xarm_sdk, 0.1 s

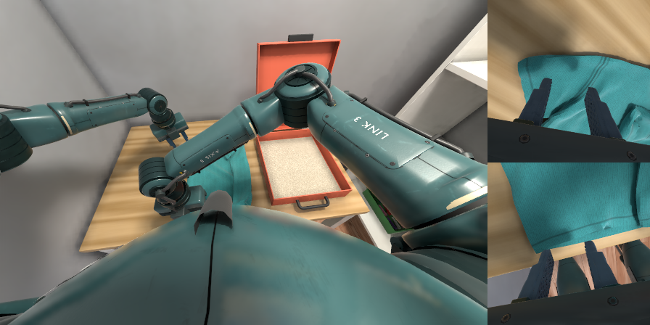R 287 110 69, 0 -10 -99, 0 -99 10, 40. L 589 183 68, 16 -6 -98, 40 -91 12, 42. Base. Camera 103 -10 541, 60 -8 -80, -13 -99 0
right.set_servo_cartesian([287.0, 109.9, 69.5, 174.2, -0.1, -0.1])
right.set_gripper_position(308)
left.set_servo_cartesian([589.0, 183.0, 68.1, 172.9, -7.1, 24.9])
left.set_gripper_position(328)
base.move(0.0, 0.0, 0.0)

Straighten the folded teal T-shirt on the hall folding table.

right.set_servo_cartesian([286.2, 126.0, 61.5, 175.3, 0.3, -0.1])
left.set_servo_cartesian([584.8, 200.5, 62.2, 175.0, -4.9, 28.2])
base.move(0.0, 0.1, 0.0)
